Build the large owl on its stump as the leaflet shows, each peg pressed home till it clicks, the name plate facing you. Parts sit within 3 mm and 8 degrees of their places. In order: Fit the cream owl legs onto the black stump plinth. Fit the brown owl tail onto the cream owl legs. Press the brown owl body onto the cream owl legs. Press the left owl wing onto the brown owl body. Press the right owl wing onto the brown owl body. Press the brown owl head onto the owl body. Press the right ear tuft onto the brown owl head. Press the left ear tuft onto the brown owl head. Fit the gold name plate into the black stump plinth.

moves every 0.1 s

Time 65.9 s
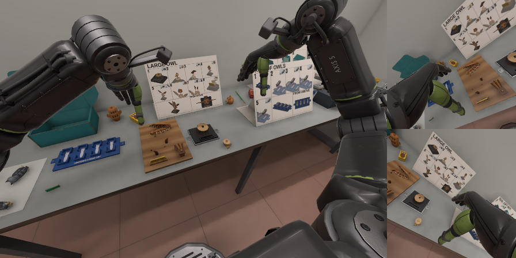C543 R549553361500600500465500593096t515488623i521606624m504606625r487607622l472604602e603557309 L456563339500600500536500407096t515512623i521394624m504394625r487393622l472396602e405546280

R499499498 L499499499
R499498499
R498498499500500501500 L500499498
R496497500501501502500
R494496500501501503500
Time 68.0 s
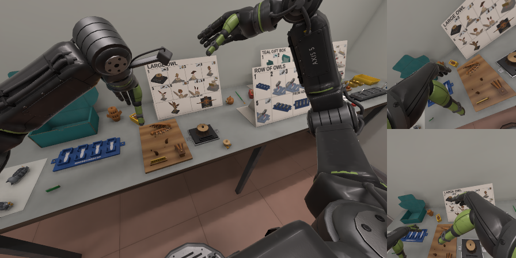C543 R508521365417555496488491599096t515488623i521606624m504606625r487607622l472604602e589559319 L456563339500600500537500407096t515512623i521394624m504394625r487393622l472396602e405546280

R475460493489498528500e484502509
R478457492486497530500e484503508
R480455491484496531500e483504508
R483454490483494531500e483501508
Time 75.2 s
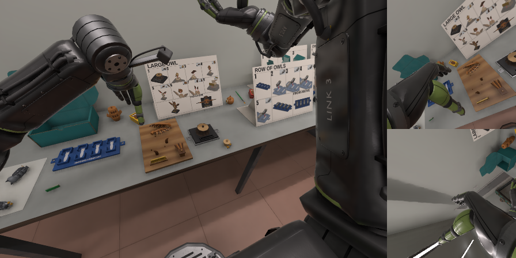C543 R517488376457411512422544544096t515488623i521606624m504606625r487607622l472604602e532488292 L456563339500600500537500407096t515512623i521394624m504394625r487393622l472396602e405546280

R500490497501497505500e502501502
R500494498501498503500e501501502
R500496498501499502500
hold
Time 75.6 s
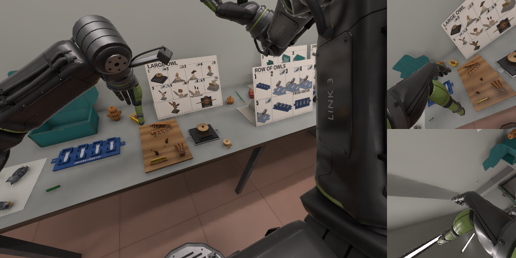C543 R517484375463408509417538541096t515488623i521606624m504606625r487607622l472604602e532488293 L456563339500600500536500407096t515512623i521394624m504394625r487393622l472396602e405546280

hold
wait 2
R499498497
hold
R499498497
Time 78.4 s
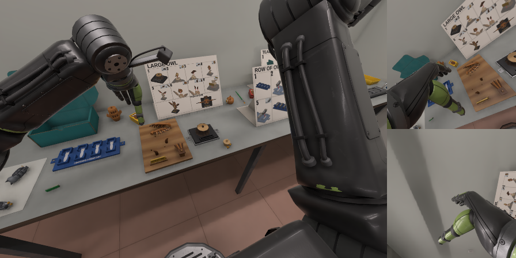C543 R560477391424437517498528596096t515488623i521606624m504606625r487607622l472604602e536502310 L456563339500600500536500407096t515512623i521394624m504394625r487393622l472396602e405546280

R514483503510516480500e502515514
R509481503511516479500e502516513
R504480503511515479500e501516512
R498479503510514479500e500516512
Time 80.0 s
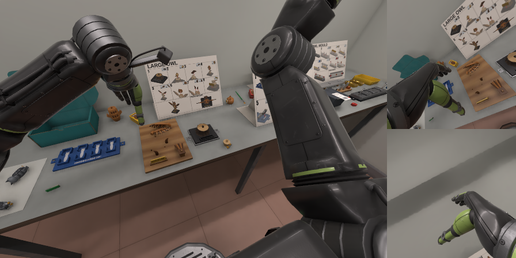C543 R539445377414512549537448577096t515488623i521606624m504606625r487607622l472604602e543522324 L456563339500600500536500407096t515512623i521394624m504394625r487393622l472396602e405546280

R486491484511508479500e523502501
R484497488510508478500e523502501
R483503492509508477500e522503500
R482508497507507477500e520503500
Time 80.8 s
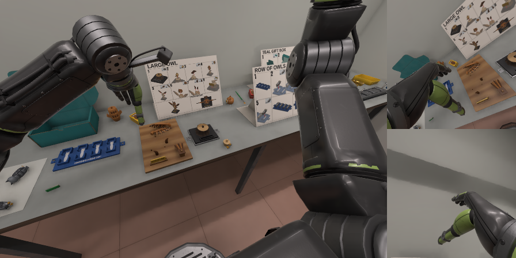C543 R527456378448551569503421561096t515488623i521606624m504606625r487607622l472604602e562524324 L456563339500600500536500407096t515512623i521394624m504394625r487393622l472396602e405546280

R489530513498503481500e519504497
R492533514498502481500e518504497
R494535515497502482500e517505497
R496536515496502484500e515505497
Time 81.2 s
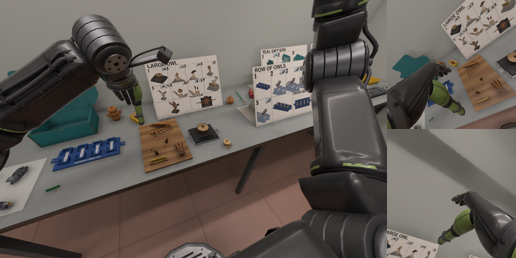C543 R524472386468566568484426565096t515488623i521606624m504606625r487607622l472604602e570526322 L456563339500600500536500407096t515512623i521394624m504394625r487393622l472396602e405546280

R499536515495502485500e514505497
R501537515495502486500e514505497
R503536513494501488500e513506497
R505535511494501489500e512505497
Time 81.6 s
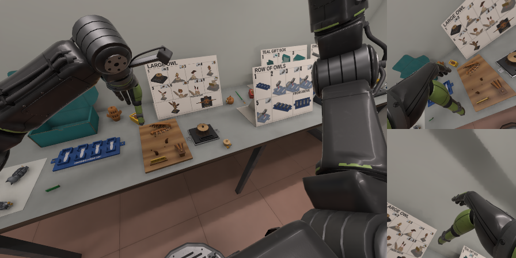C543 R526490392484577562472436572096t515488623i521606624m504606625r487607622l472604602e577529321 L456563339500600500536500407096t515512623i521394624m504394625r487393622l472396602e405546280

R506534510494501489500e512505496
R506531509494501491500e509504497
R506528508495501492500e508504497
R506525506495500493500e508503497
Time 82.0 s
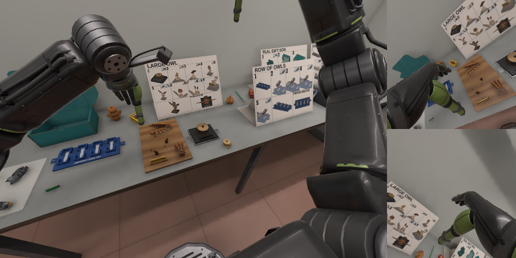C543 R530504396496583555464447577096t515488623i521606624m504606625r487607622l472604602e581530319 L456563339500600500536500407096t515512623i521394624m504394625r487393622l472396602e405546280

R506522504495500494500e506503498
R505519503496501495500e505503498
R505516502497501496500e505503498
R504511501498500498500e504502499
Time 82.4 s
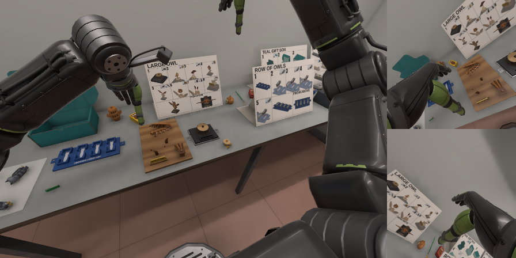C543 R533512398502586550462454580096t515488623i521606624m504606625r487607622l472604602e584531318 L456563339500600500536500407096t515512623i521394624m504394625r487393622l472396602e405546280

R502507500498500498500e502501499
R500503499
hold
hold
hold
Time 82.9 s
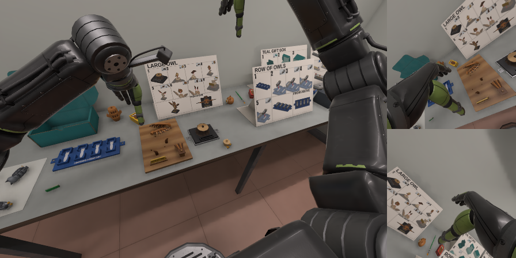C543 R533514398503587549461456581096t515488623i521606624m504606625r487607622l472604602e585531318 L456563339500600500536500407096t515512623i521394624m504394625r487393622l472396602e405546280

R500499499
Rr500498500
Ri501500500m501500500r500475500l501490505
Ri502500500m502500500r501445484l504460505
Ri502500500r502441459l507438483
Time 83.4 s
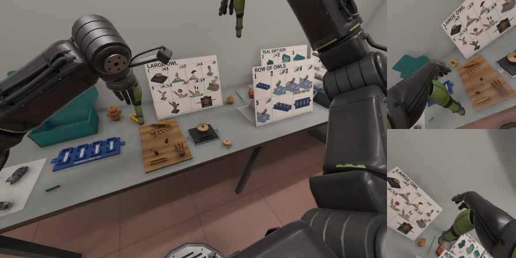C543 R533514399503587549461456581096t515488623i522605624m505606625r488578620l473589609e585532318 L456563339500600500536500407096t515512623i521394624m504394625r487393622l472396602e405546280

Rr502462446l506448457
Rr501488463l503476456
Rl500498475
Rr500501497l500501491
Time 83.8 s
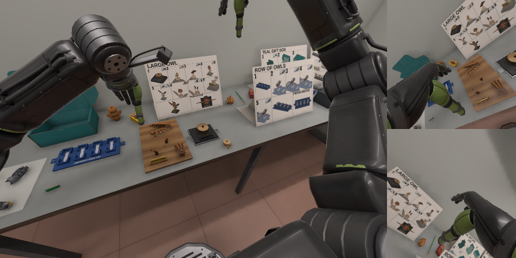C543 R533514399503587549461456581096t515488623i523606624m506606625r490540568l478538564e585532318 L456563339500600500536500407096t515512623i521394624m504394625r487393622l472396602e405546280

R499500497500499500500t500501500i501499500m500499500r501500498l500501497
R500508494499497500500l501500498
R501518490497495500500i500497501
R503528486495493500500t500503501m500497500
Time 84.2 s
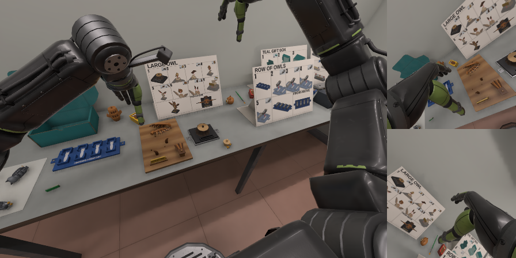C543 R533519396501588547458458580096t515489623i524604625m506606625r490540566l479539560e588534317 L456563339500600500536500407096t515512623i521394624m504394625r487393622l472396602e405546280

R504536483494490499500t500505501i500495501m500495500
R503540480493489499500m500495500
R503543479492488499500t500508502i500497501m500498501l500500499
R503544479493488499500t500517502i500493501m500494501r500500497l500500498
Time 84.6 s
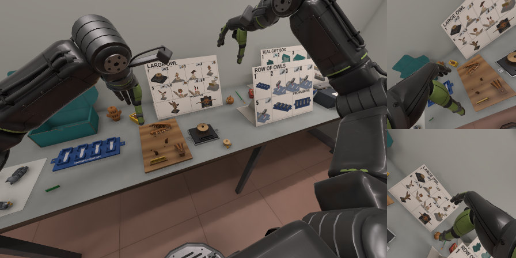C543 R535537388495592538445466576090t515495624i524599626m506601625r491540566l479539560e597544313 L456563339500600500536500407096t515512623i521394624m504394625r487393622l472396602e405546280

R503543479493488499500t500504500i500496500m500495500r499500500l500500499e521515484
R503543479492488498500i500498499m500497499l500500501e518513485
R503544480492488497500t500497498i500500499m500496499l500500501e516513485
R502544480493489497500t500501500i500497500m500495500e515512485
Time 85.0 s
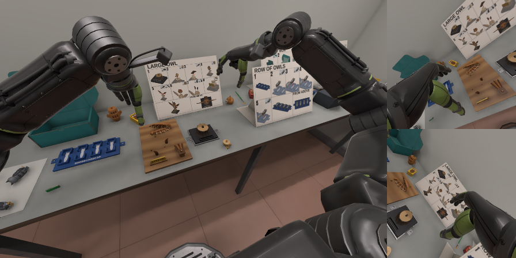C543 R536557379492596526430476568080t515500625i524595626m506595625r490540566l479539560e606550306 L456563339500600500536500407096t515512623i521394624m504394625r487393622l472396602e405546280

R503543480493489498500t500504500i500496500m500495500e513510486
R503543479493489497500t500504500i500496500m500495500
R503544479493489497500i500497500m501495500
R502544479493489497500t500503500i500496500m501495500
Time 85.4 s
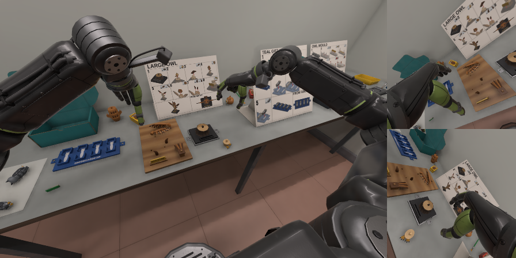C543 R537575371493598517420485558070t515505625i524590626m506589625r490540566l478539560e611554300 L456563339500600500536500407096t515512623i521394624m504394625r487393622l472396602e405546280

R502544480493490496500t500504500i500496500m500495500
R503543480494490496500t500504500i500496500m500495500
R502541481494490496500t500504500i500496500m500495500
R502536484495492496500t500504500i500496500m500497500
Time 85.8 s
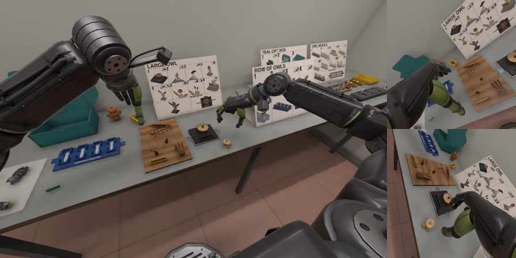C543 R538597361498600504410496544060t515509625i524585626m506582625r490540566l478539560e613557297 L456563339500600500536500407096t515512623i521394624m504394625r487393622l472396602e405546280

R501529488497494498500t500504500i500496500m500498500
R500522492498496499500i500499500m500498500
R500517495499498499500t500509499i500496499m500494499r500500498l500500498
R499511497t500503500i500498500m500498500r501500500l501500500
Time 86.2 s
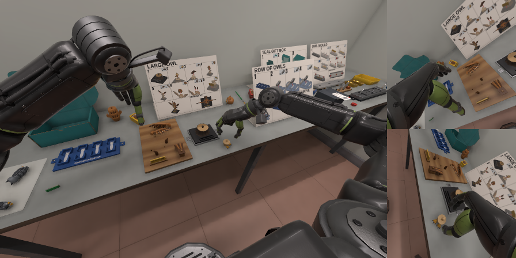C543 R539609358500600501408500538051t515514624i524581625m506579625r490540566l478539559e613559296 L456563339500600500536500407096t515512623i521394624m504394625r487393622l472396602e405546280

R500507498t500499500i500499500m500502500
R500503499r500500501l500500501
Rm500502500
hold
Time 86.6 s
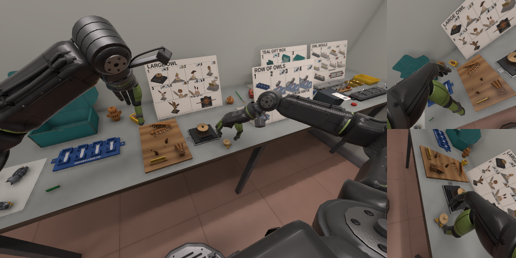C543 R539611358500600501408500538052t515514624i524580625m506580625r490540566l478539560e613559296 L456563339500600500536500407096t515512623i521394624m504394625r487393622l472396602e405546280

hold
R499507499500500499500
R499516500
R499518500499501499500
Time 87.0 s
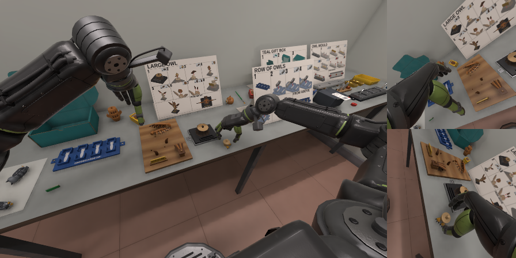C543 R539616358501600500408501538052t515513624i524580625m506580625r490540566l478539560e613560297 L456563339500600500536500407096t515512623i521394624m504394625r487393622l472396602e405546280

R499515499
R499512498
R500508499
R500504499
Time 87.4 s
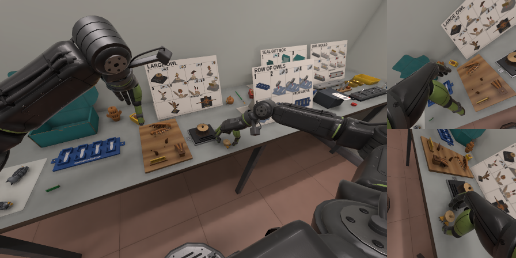C543 R539621358502600500408502539052t515513624i524580625m506580625r490540566l478539560e612561297 L456563339500600500536500407096t515512623i521394624m504394625r487393622l472396602e405546280

hold
hold
Rt500505500i500495500m500495500
hold
Rt500505500i500495500m500495500
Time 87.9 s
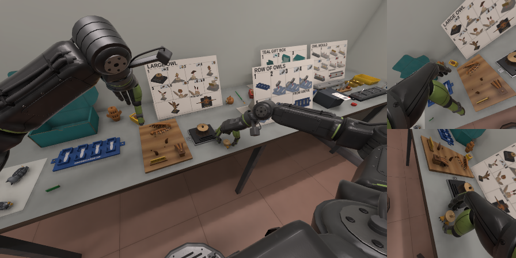C543 R539621358501600500408502539045t515517624i524577625m506577625r490540566l478539560e612561297 L456563339500600500536500407096t515512623i521394624m504394625r487393622l472396602e405546280

Rt500504500i500495500m500495500
Rt500504500i500495500m500495500
Rt500504500i500495500m500495500
Rt500504500i500495500m500495500
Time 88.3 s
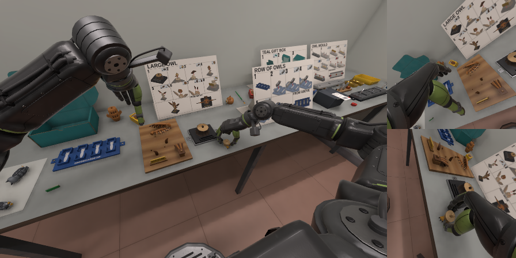C543 R539621358501600500408501539034t515521624i524571625m506571625r490540566l478539560e612561297 L456563339500600500536500407096t515512623i521394624m504394625r487393622l472396602e405546280

Rt500504500i500495500m500495500
Rt500504500i500495500m500495500
Rt500505500i500495500m500495500
Rt499500500i500494500m500501500
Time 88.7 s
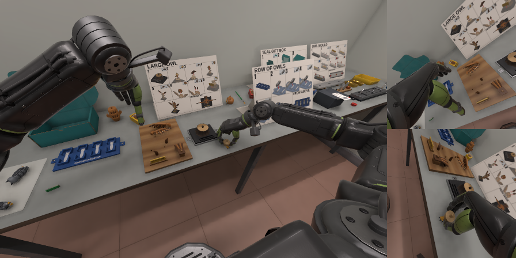C543 R539621358501600500408501539027t516524625i524565626m506566626r490540566l478539560e612561297 L456563339500600500536500407096t515512623i521394624m504394625r487393622l472396602e405546280

Rt500504499i500498499m500499499
Rt500509498i499498499m500497499r500500498l501500498
Rt501512498i499498499m500495499r500500497
Rt501508498m500496499l501501497
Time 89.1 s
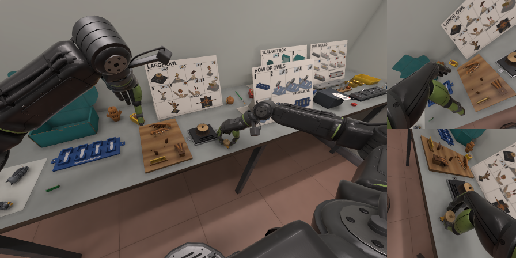C543 R539621358501600500408501539026t515525624i524565626m507566625r490540565l479539559e612561297 L456563339500600500536500407096t515512623i521394624m504394625r487393622l472396602e405546280

R499497499i500495499r500500497
R499490499t501508498m499495498r500500497l501500497
R499482499l500500498
R500477498r500500497l500500498
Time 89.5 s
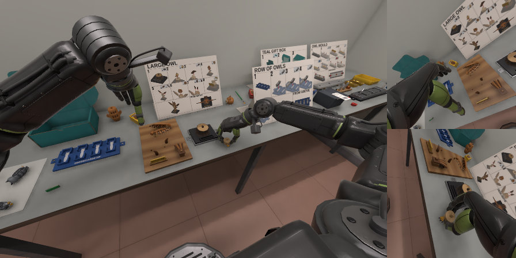C543 R539618358501600500408502539025t515525624i524565626m506566625r490540561l479539555e612561297 L456563339500600500536500407096t515512623i521394624m504394625r487393622l472396602e405546280

R500474499l500500498
R500478499r500501497l500501498
R499482499t501509499l500501498
R499487499t501510498
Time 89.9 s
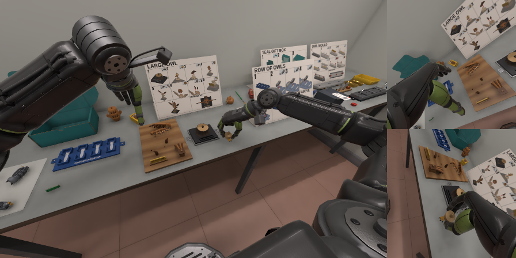C543 R539608358501600500408501539025t515525624i524564626m506566625r490541558l478540553e613559297 L456563339500600500536500407096t515512623i521394624m504394625r487393622l472396602e405546280

R499491499r500501499l500501498e501495501
R500494499
hold
Rr499501499
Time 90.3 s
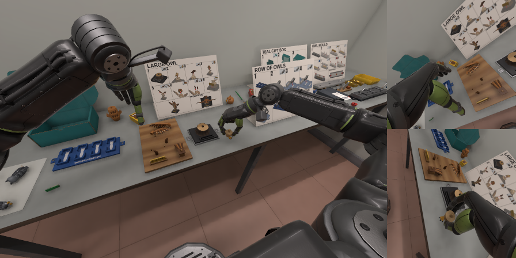C543 R539606358501600500408501539025t515525624i524565626m506566625r490541557l478541551e613557297 L456563339500600500536500407096t515512623i521394624m504394625r487393622l472396602e405546280

Ri499494498
Rt501511497m500495498r500501499 B500500499
B504496491
B511489476
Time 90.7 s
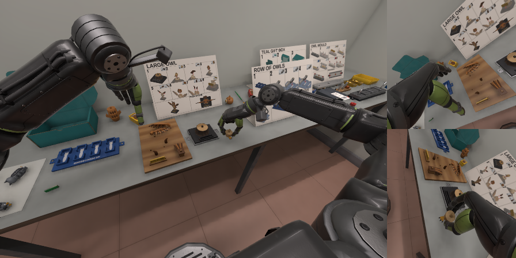C543 R539606358501600500408501539025t515525624i524564625m506566625r490542556l478541551e613557297 L456563339500600500536500407096t515512623i521394624m504394625r487393622l472396602e406546282

B518482460
B524476447
B527471438
B529469434
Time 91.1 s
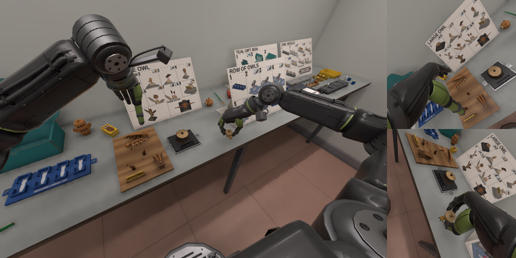C543 R539606358502600500408502539025t515525624i524564625m506566625r490543556l478541551e613557297 L456563340500600500536500407096t515512623i521394624m504394625r487393622l472396602e406546280

B528470437
B525474443
R498497496 B520479453
B513486468
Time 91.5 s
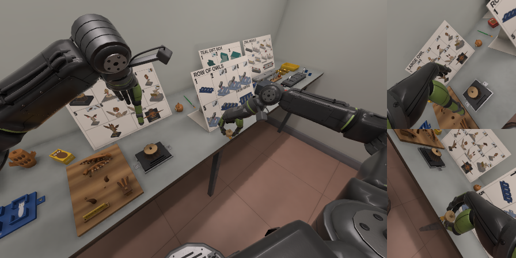C543 R539606357501600499408501539025t515525624i524564625m506566625r490543556l478541551e612557295 L456563339499600500536500407096t515512623i521394624m504394625r487393622l472396602e404546279

B507493484
hold
hold
hold
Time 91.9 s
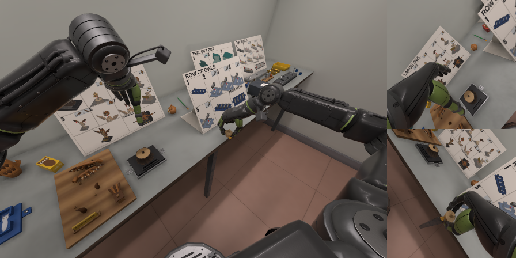C543 R539605358501600500408501539025t515525624i524564625m506566625r490543556l478541551e613557297 L455562339500600500537500407096t515512623i521394624m504394625r487393622l472396602e404546280

hold
hold
hold
hold
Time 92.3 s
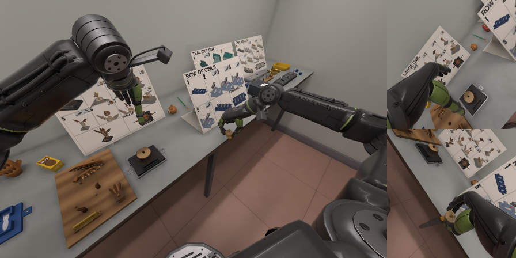C543 R539606358501600500408501539025t515525624i524564625m506566625r490543556l478541551e612557297 L456563339500600500536500407096t515512623i521394624m504394625r487393622l472396602e405546280

hold
R490498496 L493503495501501500500t500498500i500501500r500502500l500501501e491498494
R479497494500501500500 L487509492502503501500t500493502i500504501m500502500r500505500l500503502e482498488
R468496491500502500500 L480513489503505501500i500504501m500504500e475505483
